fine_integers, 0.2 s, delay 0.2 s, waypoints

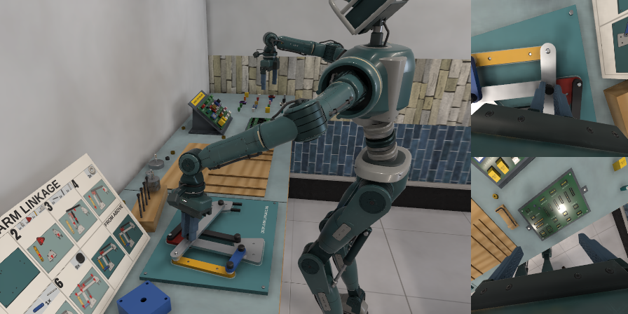R 537 -265 241, 0 0 -100, 0 -100 0, 110. L 324 673 50, 2 17 -98, 99 -14 -1, 17. Base. Camera -197 1296 652, 46 -78 -42, -86 -51 -1
53733,-26528,24109,31414,-3,6,11000,32430,67288,5040,-22807,-19710,-1951,1699,0,0,0

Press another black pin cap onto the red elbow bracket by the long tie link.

53726,-26550,24048,31416,-1,2,11000,32430,67288,5240,-22798,-19678,-1853,2599,-4,-7,-1
